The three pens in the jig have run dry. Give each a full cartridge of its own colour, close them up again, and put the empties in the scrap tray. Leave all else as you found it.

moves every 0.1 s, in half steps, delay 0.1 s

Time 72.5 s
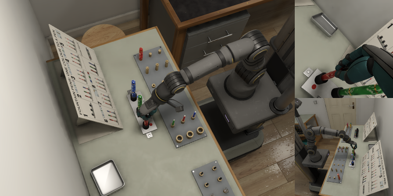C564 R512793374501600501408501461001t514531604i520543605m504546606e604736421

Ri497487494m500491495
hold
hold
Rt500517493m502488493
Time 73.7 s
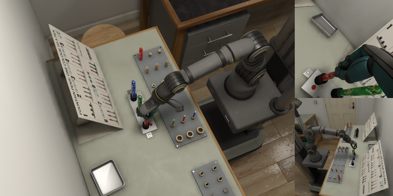C564 R512792374501600501408501461000t515532604i519537603m501545606e604736421

Rt500519492i498494497m503491496
hold
R494502500i497490495m501487494
R493502502
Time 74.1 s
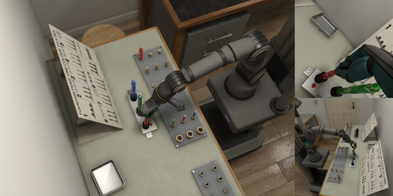C564 R513792374501600502408501461000t514535603i519537604m502547607e605736422

hold
hold
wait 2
R498500501
hold
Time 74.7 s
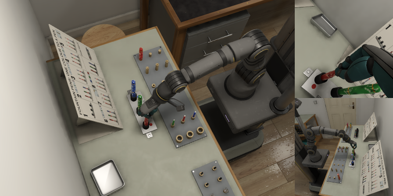C564 R513792374500600501408501461000t514534604i518535603m502545607e605736422

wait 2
Rt501516493i498495497m502491495
Rt500505497i499503500m501499497
Rt499491500i501516502m501509499
Rt499483501i500523502m501513499
Rt500484502i500527503m501512499
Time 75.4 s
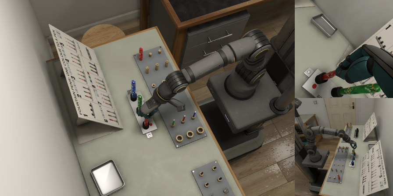C564 R513792374500600501408501461000t513533603i518537602m502550606e605735422

Rt500490501i500529504m502509499
Rt500496500i499522501m501503499
Ri500503500m501500500
Ri500495500m500498500
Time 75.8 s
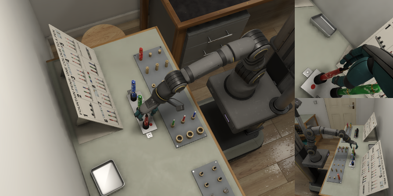C564 R512792374500600501408500461034t513518605i517567605m504562605e605736422

Ri500493500
Ri500496500
Ri500498500
hold
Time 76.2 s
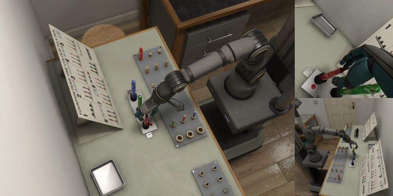C564 R512792374500600501408501461031t513518604i517562605m504561605e605736422

hold
R496508501
R492518500
R490526499
R492526498
R494518498
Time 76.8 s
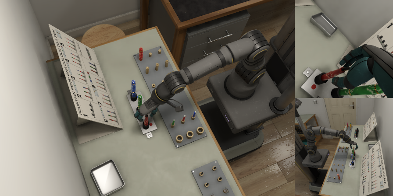C564 R512794374501600501408501461030t513518604i517561605m504560605e604736421

R498510499
hold
hold
hold
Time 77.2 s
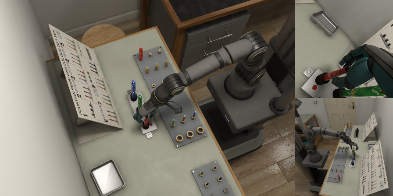C564 R511796374500600501408501461030t513518604i517561605m504560605e603736421

R502500501t500502500i500498500m500497500
R504500499t500504500i500496500m500495500
Rt500504500i500496500m500495500
Rt500504500i500496500m500495500
Rt500504500i500496500m500495500
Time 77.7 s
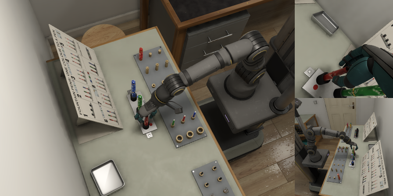C564 R512796374500600501408501461024t513521604i517558605m504556605e603736421

Rt500504500i500496500m500495500
Rt500504500i500496500m500495500
Rt500504500i500496500m500495500
Rt500504500i500496500m500495500
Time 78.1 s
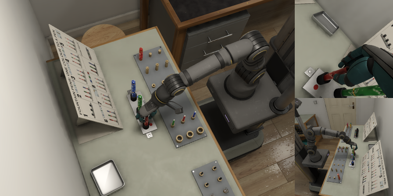C564 R512796373500600501408501461014t513525604i517553605m504550605e603736421

Rt500504500i500496500m500495500
Rt500499500i500495500m500500499
Rt500499500i500495500
hold
